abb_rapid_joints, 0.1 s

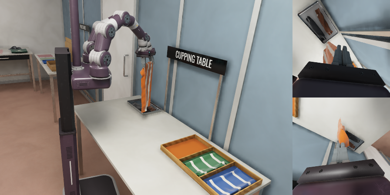R joints -36 17 34 73 0 46 -16, 445 92 496, 14 10 -99, -79 61 -5, 2. L joints 7 26 26 77 1 29 -131, 589 257 476, 37 4 -93, 79 -54 29, 6. Torso joints 991. Base. Camera -159 -1498 885, 35 87 -36, 93 -35 6
T_ROB_R: MoveAbsJ [-36.1,16.7,34.4,72.6,0.0,46.4,-16.4], vmax, fine, tool0;
T_ROB_R: g_MoveTo 1.7;
T_ROB_L: MoveAbsJ [7.5,25.8,26.0,77.2,1.4,29.2,-130.8], vmax, fine, tool0;
T_ROB_L: g_MoveTo 6.0;
Set_torso [990.7];
Set_base [0.0,0.0,0.0];

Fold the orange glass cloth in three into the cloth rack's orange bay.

T_ROB_R: MoveAbsJ [-37.6,18.7,33.5,70.6,-0.3,47.2,-12.2], vmax, fine, tool0;
T_ROB_R: g_MoveTo 0.0;
T_ROB_L: MoveAbsJ [8.5,27.7,24.2,74.6,-0.2,33.1,-134.7], vmax, fine, tool0;
T_ROB_L: g_MoveTo 1.9;
